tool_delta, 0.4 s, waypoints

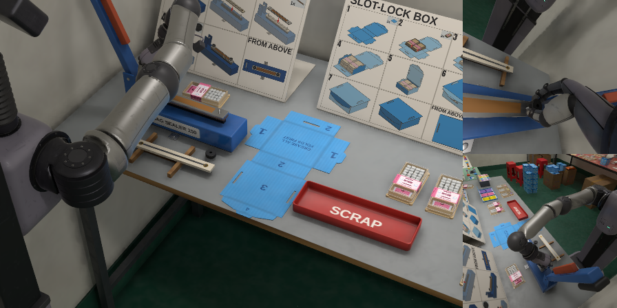R -218 1131 1535, 0 100 0, -92 0 -40, 17, tips 15 25 104, 21 53 105, 7 55 105, -8 37 46. Camera 1239, -2 67 75, 100 3 0

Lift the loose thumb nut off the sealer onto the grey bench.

R504509475500500511485t501525490i497490497m498487494r500500500
